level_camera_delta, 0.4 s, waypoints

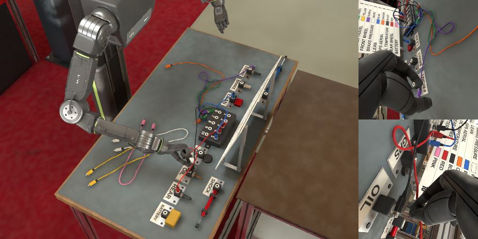R -3 1317 830, 54 57 -62, 75 0 66, 0, tips 12 36 104, 14 43 105, 6 38 53, -8 35 48, -18 34 43. L 176 1237 1555, 34 94 -4, 10 0 99, 12, tips 12 -22 105, 13 -57 105, 5 -37 62, -8 -34 55, -18 -33 50. Base. Camera 1381, -2 78 63, 100 3 0

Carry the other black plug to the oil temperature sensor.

R504499504529551516500t503513495i503486494m500500500r500501499l500500500 L500500500500500500501t500500500i499499500m500500500r500500500l500500500 B500500500
